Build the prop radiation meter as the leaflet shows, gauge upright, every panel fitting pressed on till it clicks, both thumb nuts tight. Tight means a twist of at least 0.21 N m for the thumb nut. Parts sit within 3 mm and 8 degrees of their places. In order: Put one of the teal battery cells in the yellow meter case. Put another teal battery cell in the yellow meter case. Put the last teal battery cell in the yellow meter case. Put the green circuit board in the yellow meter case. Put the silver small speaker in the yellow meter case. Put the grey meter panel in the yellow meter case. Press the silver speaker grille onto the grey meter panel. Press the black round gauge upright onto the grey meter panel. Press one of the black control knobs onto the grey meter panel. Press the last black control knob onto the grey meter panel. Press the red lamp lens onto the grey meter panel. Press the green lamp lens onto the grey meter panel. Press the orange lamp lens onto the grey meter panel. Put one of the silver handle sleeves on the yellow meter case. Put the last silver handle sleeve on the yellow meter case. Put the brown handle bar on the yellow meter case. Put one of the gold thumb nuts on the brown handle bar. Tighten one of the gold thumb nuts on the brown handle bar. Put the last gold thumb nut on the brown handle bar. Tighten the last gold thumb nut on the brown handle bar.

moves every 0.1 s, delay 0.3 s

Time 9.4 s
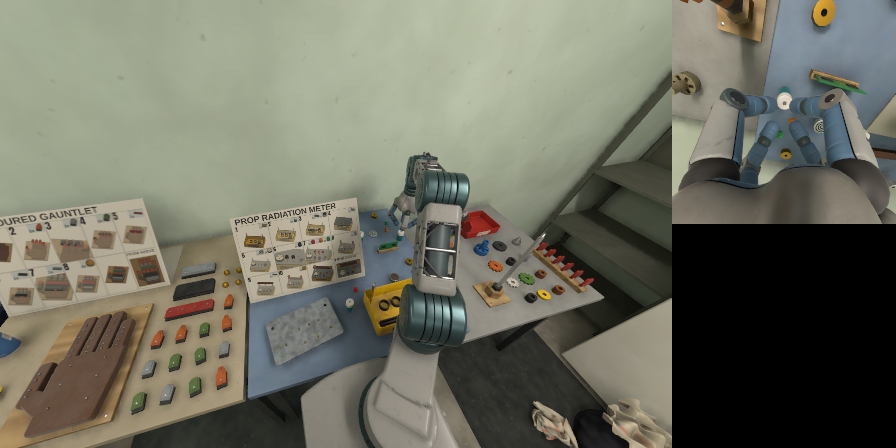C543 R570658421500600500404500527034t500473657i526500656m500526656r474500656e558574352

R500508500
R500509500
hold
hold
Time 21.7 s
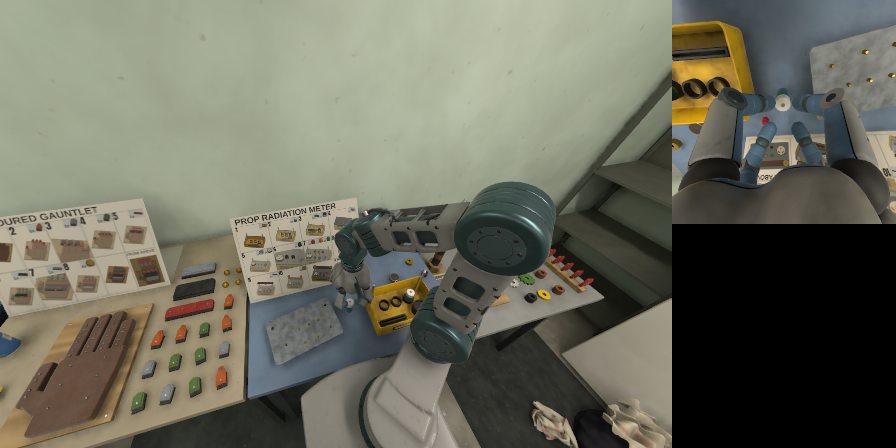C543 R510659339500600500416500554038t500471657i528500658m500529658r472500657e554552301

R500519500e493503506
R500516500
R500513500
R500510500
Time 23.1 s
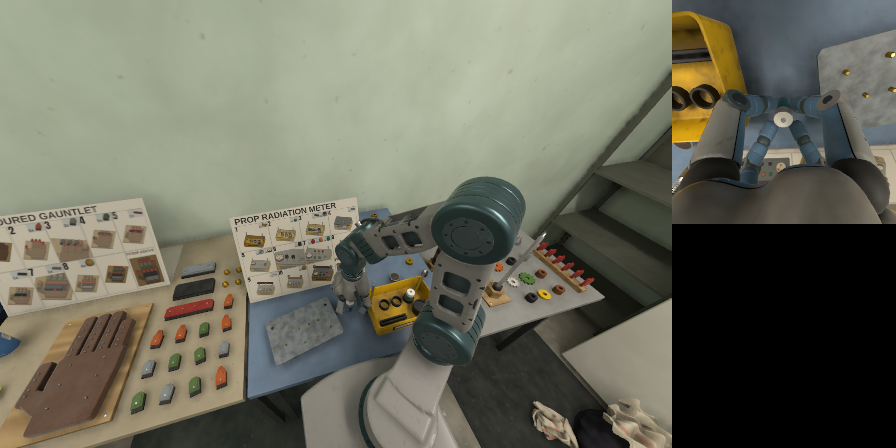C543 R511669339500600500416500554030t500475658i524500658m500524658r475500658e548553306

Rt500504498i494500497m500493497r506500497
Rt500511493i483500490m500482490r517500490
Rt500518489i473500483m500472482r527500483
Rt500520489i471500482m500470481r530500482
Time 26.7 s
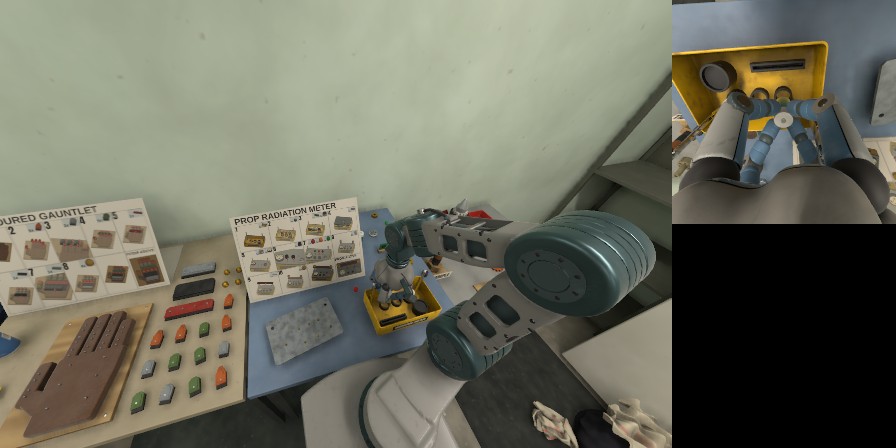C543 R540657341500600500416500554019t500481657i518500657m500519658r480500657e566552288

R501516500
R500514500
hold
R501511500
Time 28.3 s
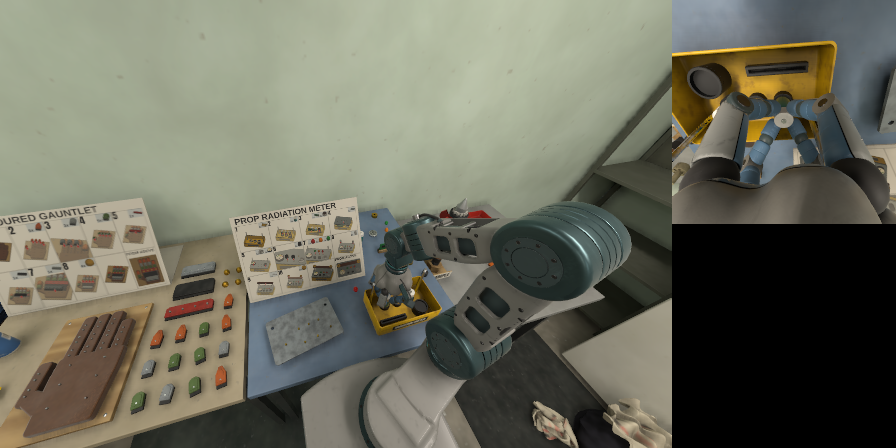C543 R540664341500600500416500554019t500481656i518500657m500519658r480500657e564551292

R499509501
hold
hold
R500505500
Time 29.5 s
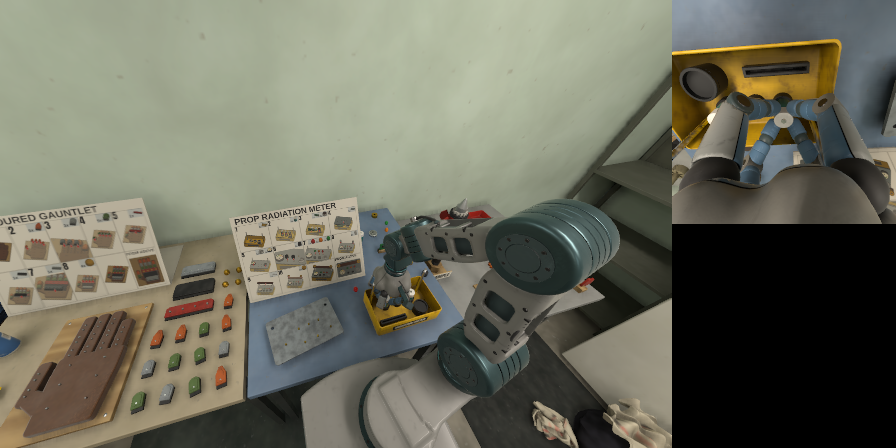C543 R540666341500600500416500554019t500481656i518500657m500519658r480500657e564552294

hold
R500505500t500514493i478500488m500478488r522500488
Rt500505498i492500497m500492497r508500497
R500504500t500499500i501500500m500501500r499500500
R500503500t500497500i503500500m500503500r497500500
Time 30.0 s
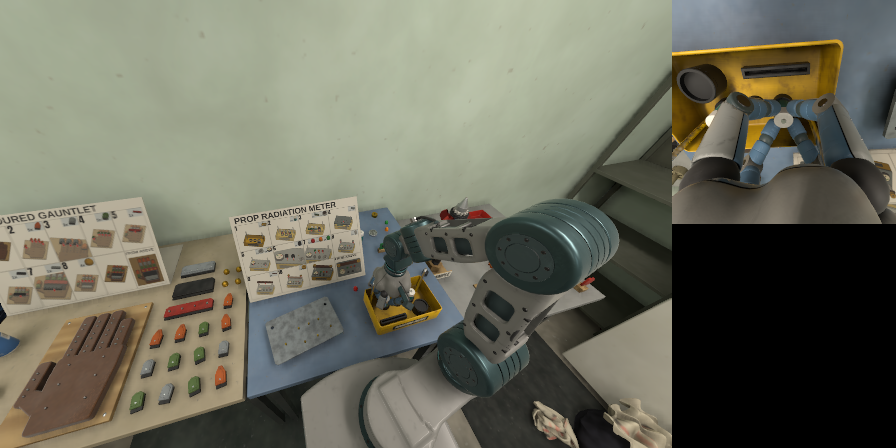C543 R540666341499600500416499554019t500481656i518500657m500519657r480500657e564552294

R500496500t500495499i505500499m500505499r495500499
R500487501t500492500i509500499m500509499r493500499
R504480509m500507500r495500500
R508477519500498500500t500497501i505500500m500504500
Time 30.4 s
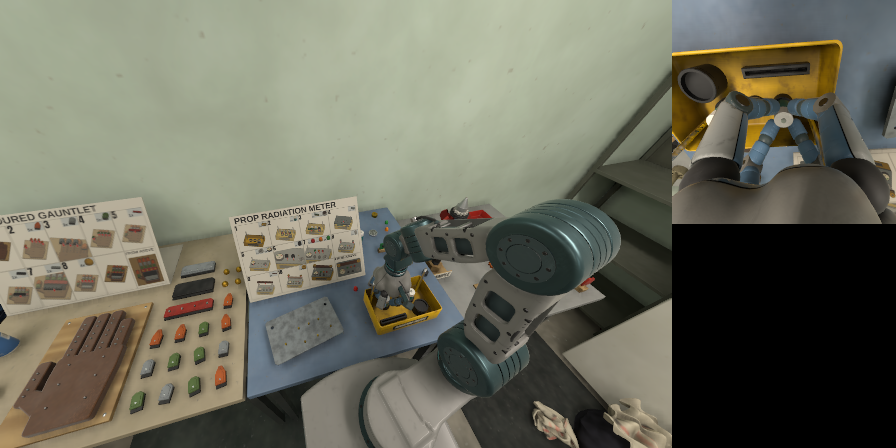C543 R540666341499600500416499554024t500479657i520500658m500521658r478500658e564552294

R511481533500495500500
R513486544500493500500
R512493551500491500500
R510497554500490499500
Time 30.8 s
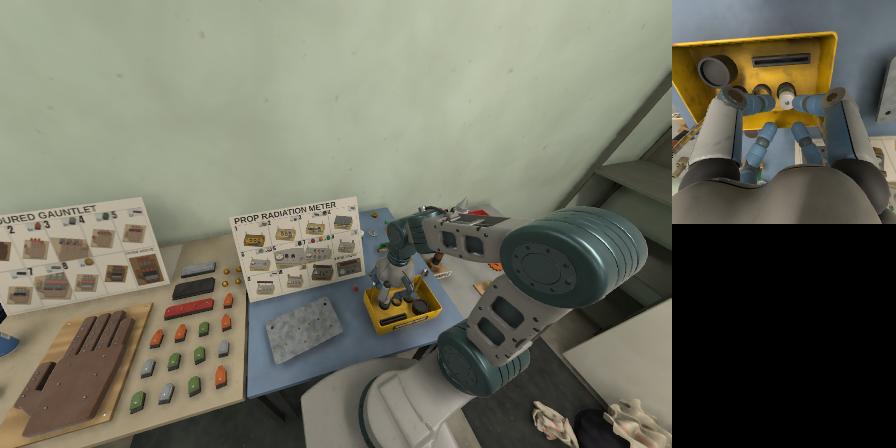C543 R541656344499600500415499553039t500471657i528500657m500529658r472500657e566552290

R506501556500490499500e493511545
R501504557501490499500e493516547
R497508555501490499500e489516547
R491510555501490500500e487517546
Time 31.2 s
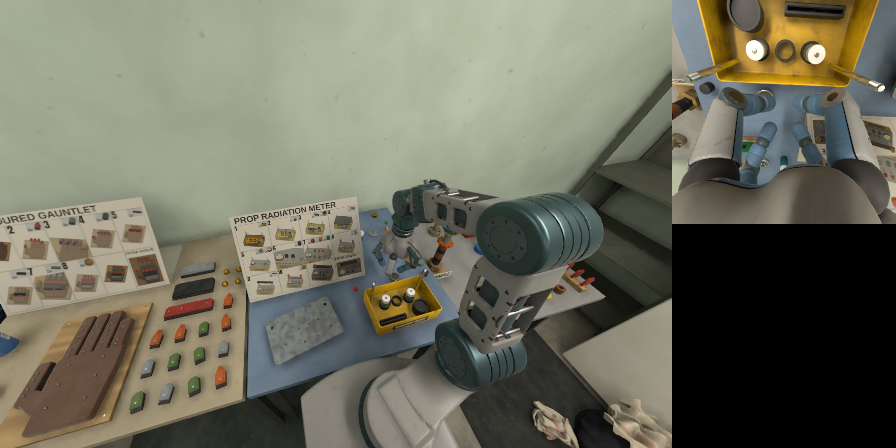C543 R546650364499600500409499543038t500472657i529500657m500529657r472500657e563553303

R485512555501490500500e484520547
R483514554501491500500e483523546
R477515551501492499500
R472516546502493499500
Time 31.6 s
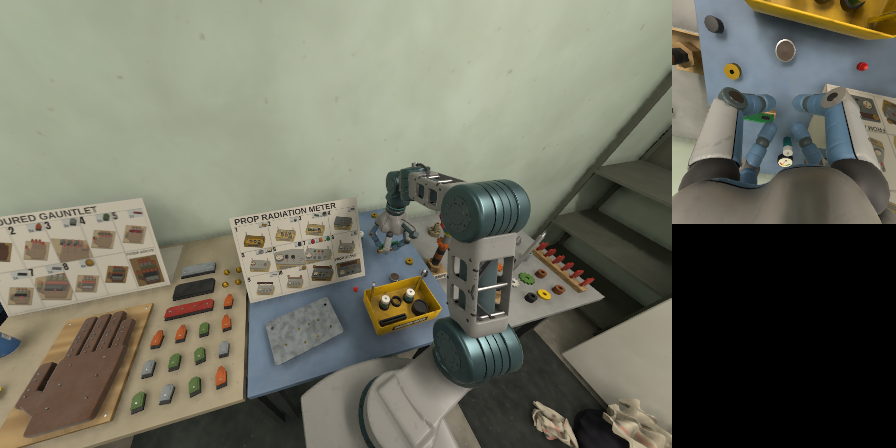C543 R546652388500600499404500529038t500472657i529500657m500529657r472500657e559561323

R469514537
R471512528
R476509519501500500500
R482507511
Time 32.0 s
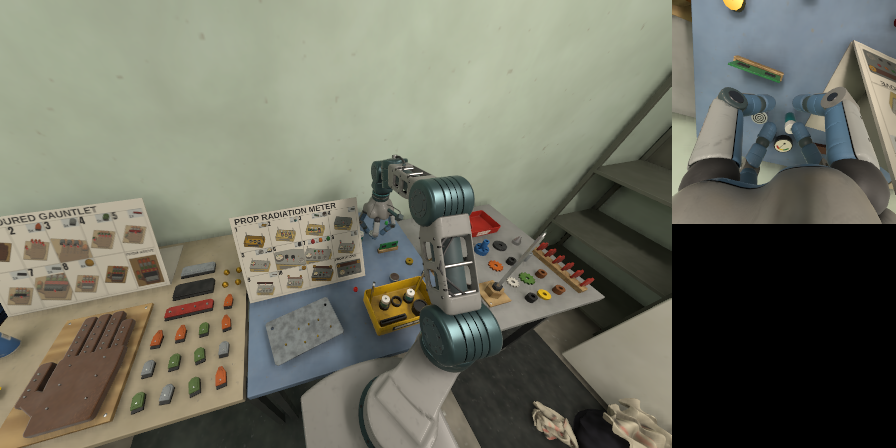C543 R537655409500600499401500517038t500472657i529500657m500529657r472500657e551571342

R491505505
hold
hold
hold
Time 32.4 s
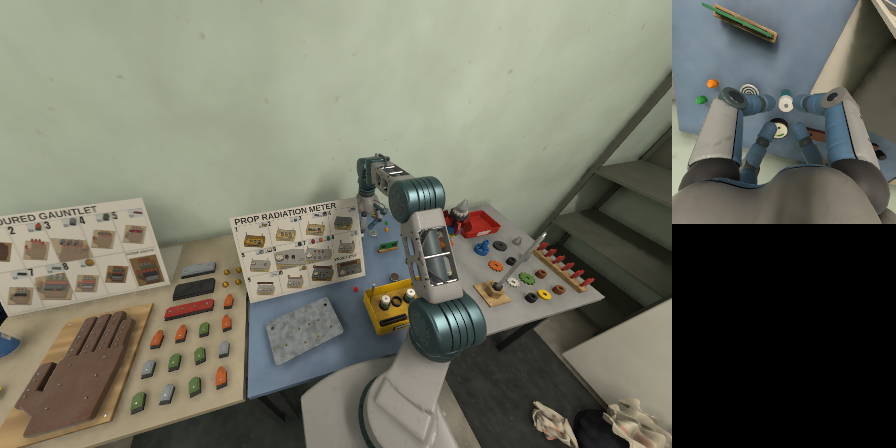C543 R527657418500600500401500516038t500472657i529500657m500529657r472500657e544576350

hold
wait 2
R499510499
R499515498
R500520498
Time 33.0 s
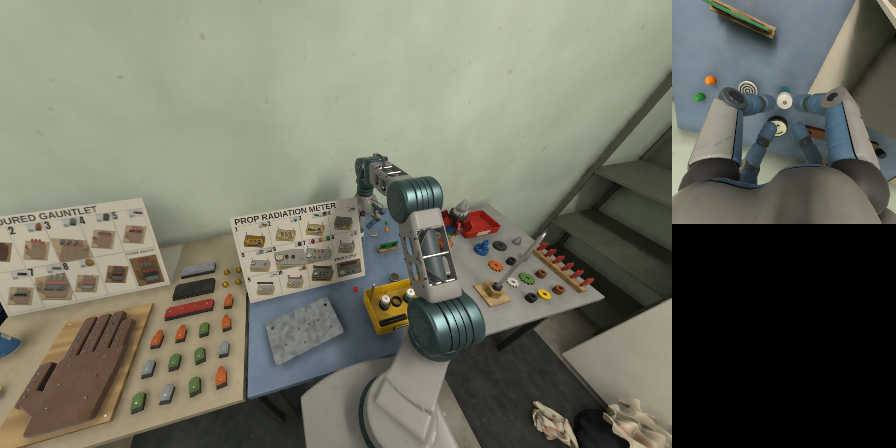C543 R526657418500600500401500516038t500472657i529500657m500529657r472500657e543576350

R501522499
R500522499
R500519499
R500516499
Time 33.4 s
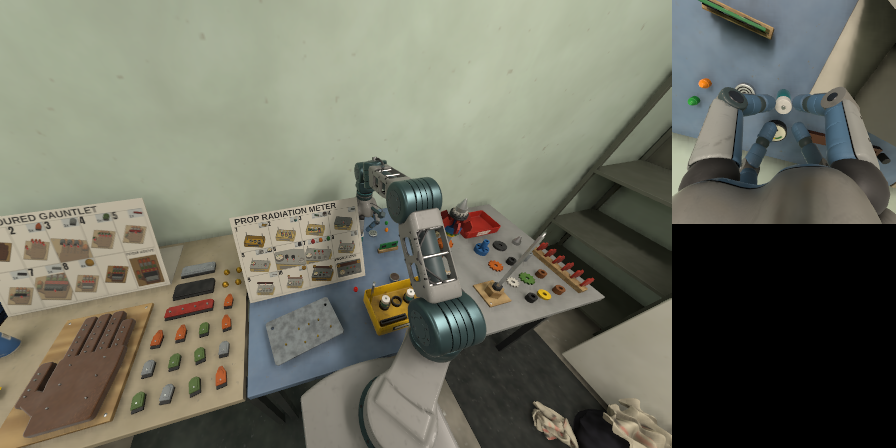C543 R526662418500600500401500516038t500472657i529500657m500529657r472500657e543577351

R500514500
R500510500
hold
hold
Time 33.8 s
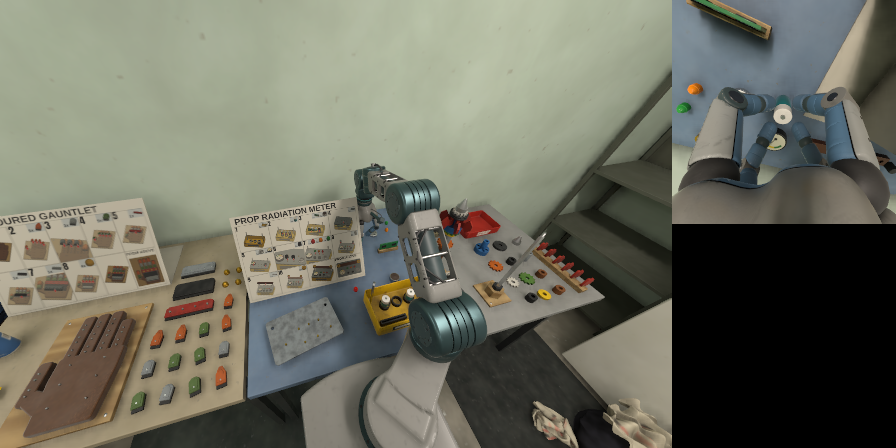C543 R526668418500600500401500516038t500472657i529500657m500529657r472500657e543579352

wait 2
Rt500504500i496500500m500495500r504500500
hold
Rt500504500m500495500r504500500
Rt500504500i496500500m500495500r504500500
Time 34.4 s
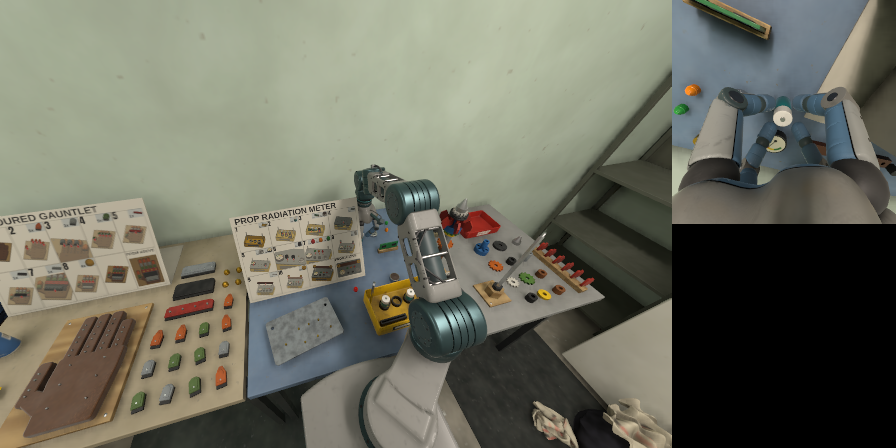C543 R526668418500600500401500516038t500472657i529500657m500529657r472500657e543579352

Rt500504500i496500500m500495500r504500500
Rt500504500m500495500r504500500
Rt500502500i496500500m500495500r504500500
Rt500499500i496500501m500500499r499500500
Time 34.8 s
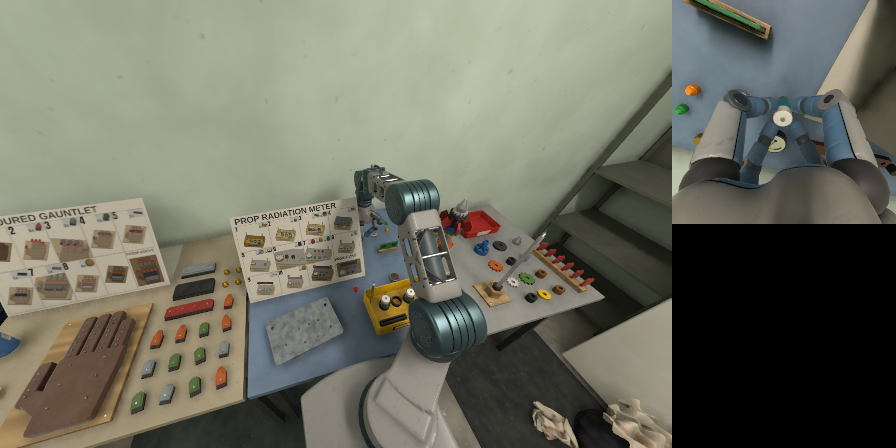C543 R526668418500600500401500516026t500477657i524500657m500522658r477500657e543579352

Rr499500500
Rt500505498i495500498m500492497r507500497
Rt500513494i485500491m500481491r519500491
Rt500516493i480500488m500477488r523500488
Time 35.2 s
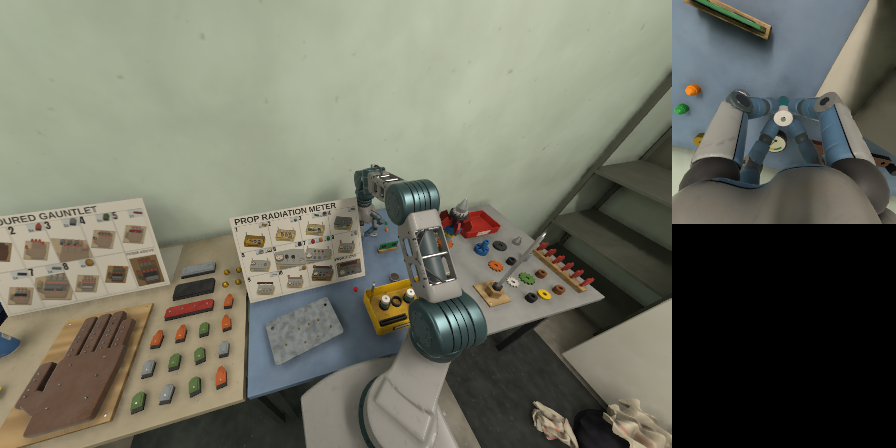C543 R526668418500600500401500516024t500478658i520500658m500521658r478500658e543579352

hold
R500504500i482500490
R501497500500499500500
R503489500500497500500
R510482496500493500500
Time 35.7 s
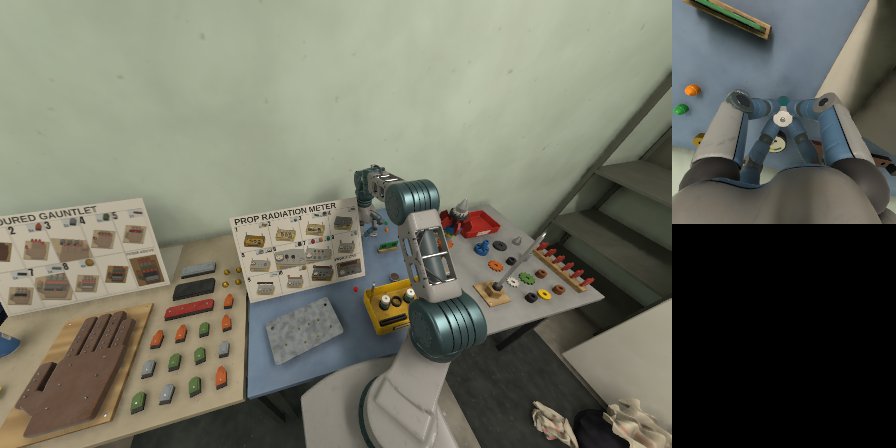C543 R526668418500600500401500516020t500480657i518500657m500519657r479500657e543579352

R519479491500489500500
R528479484500485500500t500514493i481500489m500477487r523500488e521486479
R533481476500482500500t500516492i478500487m500474485r526500486
R534483467499480500500t500518490i476500485m500471483r528500483
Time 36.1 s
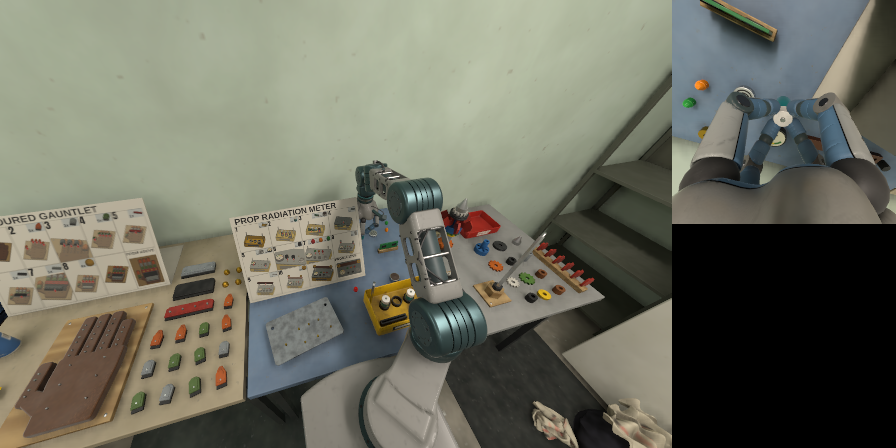C543 R528663417500600500401500511020t500480657i518500657m500519657r479500657e544577350

R531485460499480500500t500519490i474500484m500470482r529500483
R525487456499480500500
R520488454500479500500
R515490452500479500500
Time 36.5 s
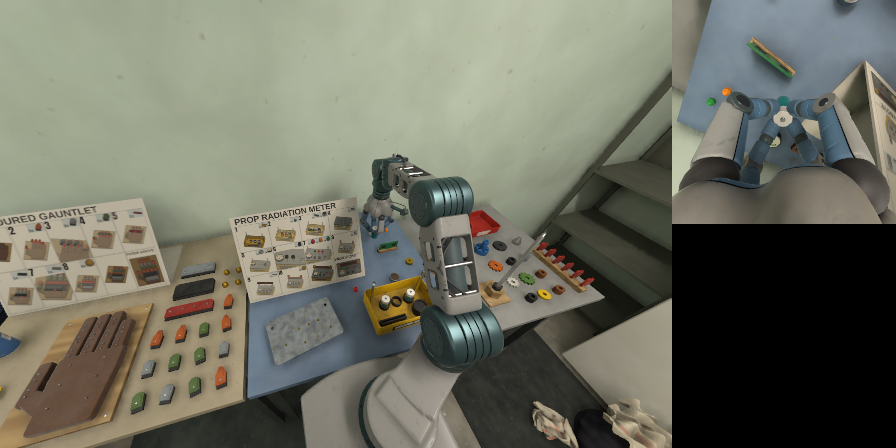C543 R541653407500600501401500486019t500480657i518500657m500518657r480500657e553569339

R511493450499480500500
R508496448499481500500
R505499448499481500500
R501502448499481500500
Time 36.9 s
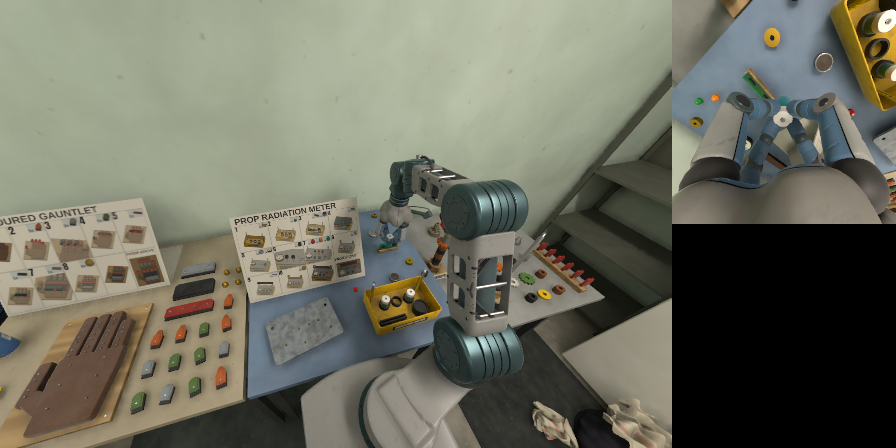C543 R550646388500600502410500457019t500480657i518500656m500518657r480500657e561560319

R498507449499482500500i475500485m501470481r529500482
R497515451499483500500
R497523454499485500500
R498528465499488500500
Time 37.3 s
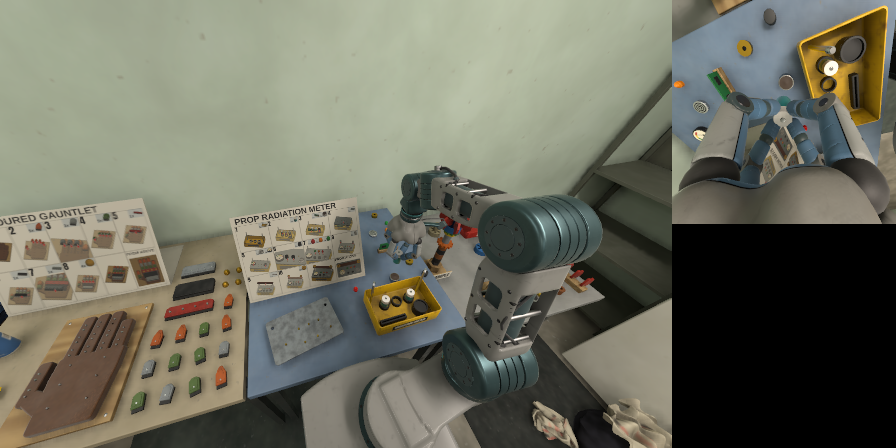C543 R552643366500600501426501433019t500480657i518500656m500518657r480500657e566554299

R500530476499491500500
R500528487499493500500
R500522492499496500500
R500514496
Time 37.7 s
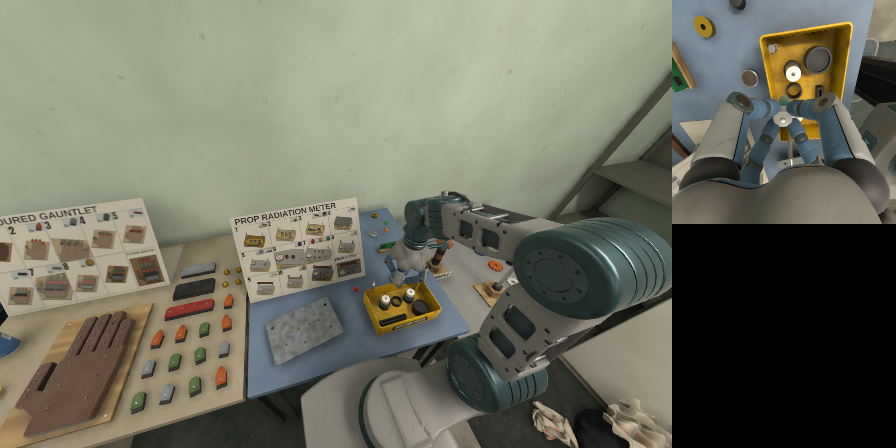C543 R551650348500600501442501418019t500480657i518500656m500518657r480500657e569552286

hold
hold
hold
Ri476500486m501470481r530500482
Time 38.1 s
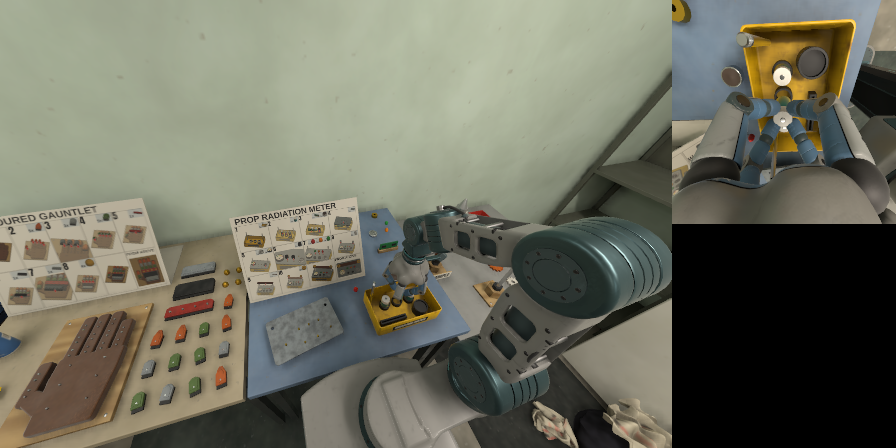C543 R551657343500600500448500415019t500480657i518500656m500518657r480500657e568552287

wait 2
R500510501
R500516501501499501500m501469481
R500518501m501469480
R500517500
R500515500
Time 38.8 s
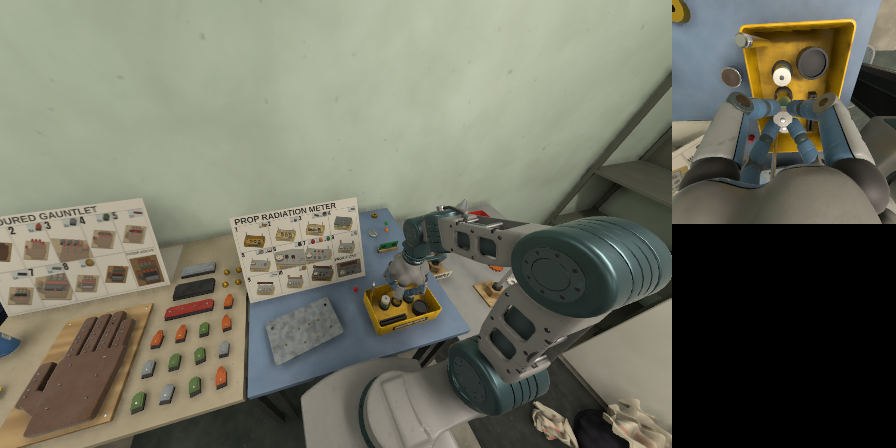C543 R551658343500600500448500415019t500480657i518500657m500518657r480500657e568552287

R500514500
R500510500
Ri477500486m501469480
Rm501469480
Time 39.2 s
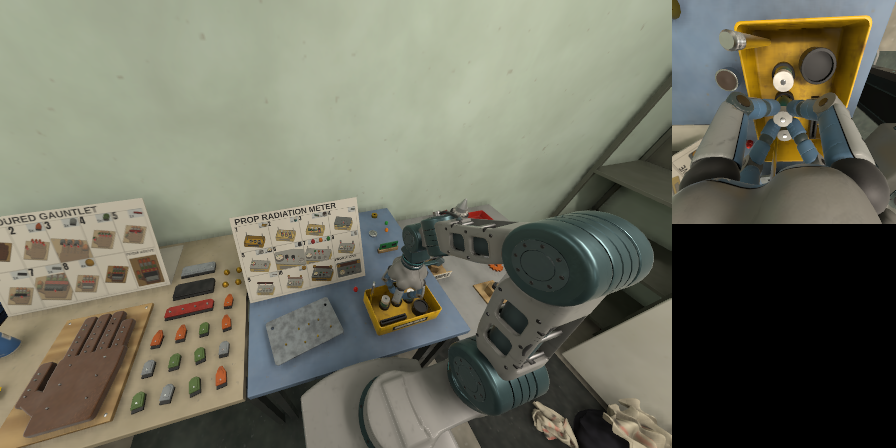C543 R551663344499600501448500414019t500480657i518500657m500518657r480500657e567553290

Rm501469480
Ri477500487m501469480
R500506500m501469480
R500509500m501469480e500503500
R500511500m501469480
R500511500m502469480
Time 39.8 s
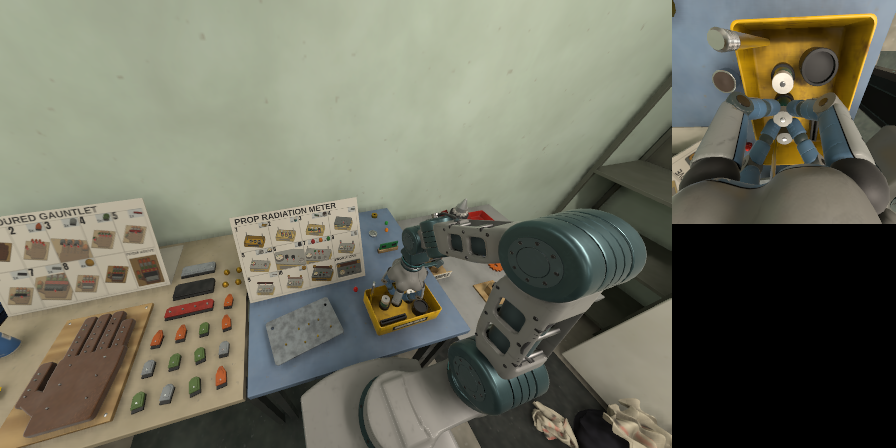C543 R551665344499600501448500414019t500480657i518500657m500518657r480500657e567553291

R500509500m502469480
Rm502469480
Rm502469480
Rm502469480
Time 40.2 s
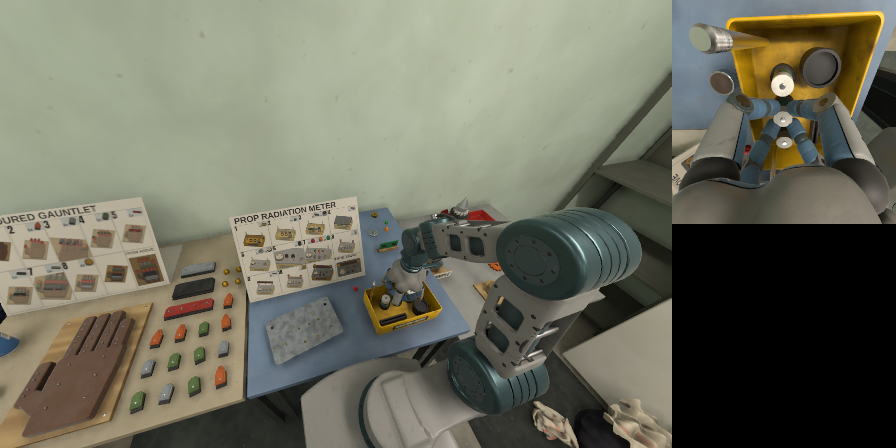C543 R551666344499600501448500414019t500480657i518500657m500518657r480500657e567553292

Rm502469480
Rt500515493i483500491m501476486r523500487
Rt500505498i494500497m501491496r508500496
R500505500t500499500i501500500m500501500r499500500
R500504499t500497500i503500500m500503500r497500500
R499503499t500495500i505500500m500505500r495500500
R499496500t500493500i508500500m500509500r493500500
R499487501t500494500r495500500
R499479508t500497500m500505500
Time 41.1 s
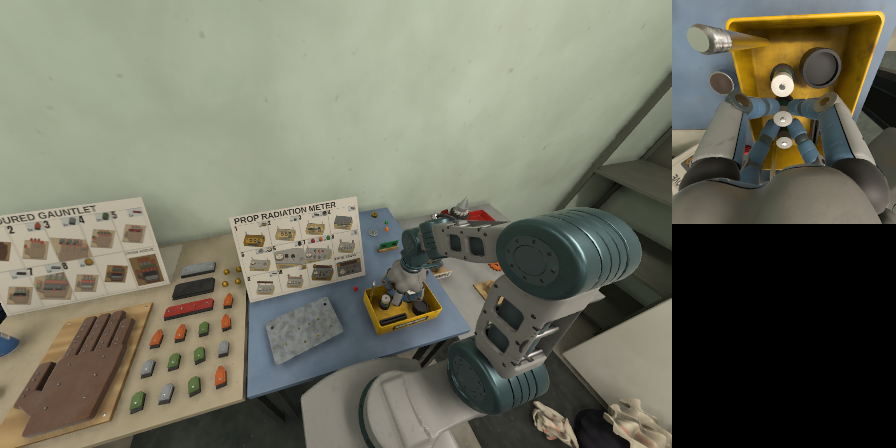C543 R551666343499600501448500414024t500478657i520500657m500520657r477500658e567553292

R499476517
R499480532
R499486545
R499495552
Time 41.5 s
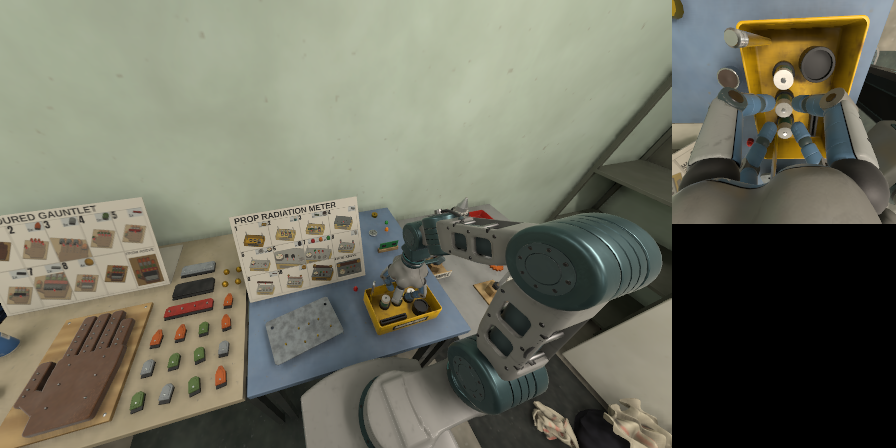C543 R551659345499600501448501414039t500471657i528500657m500528657r472500658e568552289

R499501554
R501505555500499499500e492513547
R504506556e494517547
R506509554
